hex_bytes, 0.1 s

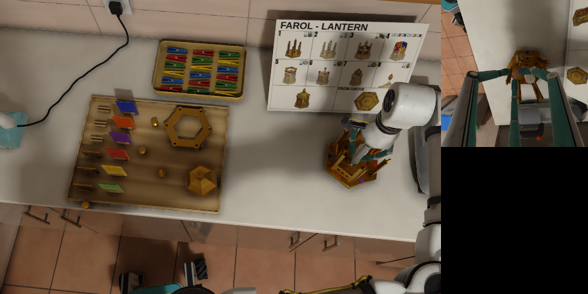R 359 979 350, -2 100 -3, 67 3 74, 21, tips 0 -17 199, 15 8 200, -15 8 199. Base. Camera 2041, 0 93 36, 100 0 0

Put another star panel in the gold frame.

7FF7FA79A800800800DFE800800800800800800800800800800800800
